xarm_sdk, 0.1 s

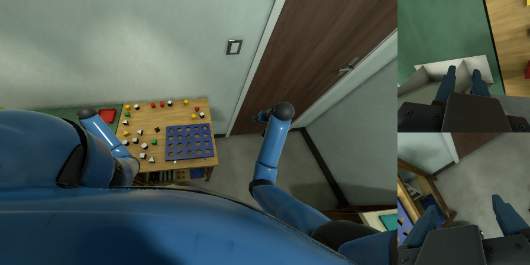R 586 -215 1030, 43 0 -90, 0 -100 0, 94. L 304 714 942, -11 44 -89, -22 -89 -41, 28. Base. Camera 94 17 1636, 48 13 -87, 25 -97 0
right.set_servo_cartesian([586.1, -214.6, 1029.9, 179.7, -25.7, 0.0])
right.set_gripper_position(850)
left.set_servo_cartesian([304.1, 713.6, 942.0, -155.5, 11.0, -9.0])
left.set_gripper_position(257)
base.move(0.0, 0.0, 0.0)

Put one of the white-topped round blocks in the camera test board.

right.set_servo_cartesian([586.1, -214.7, 1029.9, 179.7, -25.7, 0.0])
left.set_servo_cartesian([304.2, 713.6, 942.0, -155.5, 11.0, -9.0])
base.move(-1.7, 6.9, 0.4)
